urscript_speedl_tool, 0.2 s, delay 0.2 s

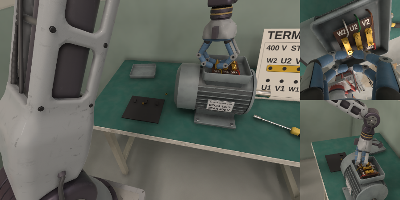R 206 301 476, 6 98 -20, 82 -16 -55, 12, tips 19 -14 130, 18 14 131, -18 14 130, -18 -14 131. Base. Camera 535, -5 68 73, 100 7 0

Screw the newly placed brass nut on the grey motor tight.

speedl(in_tool([0.010, 0.034, 0.002, -0.24, 0.32, -1.78]), a=5)
rq_move(230)
set_thumb([0.000, 0.000, 0.000])
set_index([0.000, 0.000, 0.000])
set_middle([0.000, 0.000, 0.000])
set_ring([0.000, 0.000, 0.000])
set_base([0.000, 0.000, 0.00])
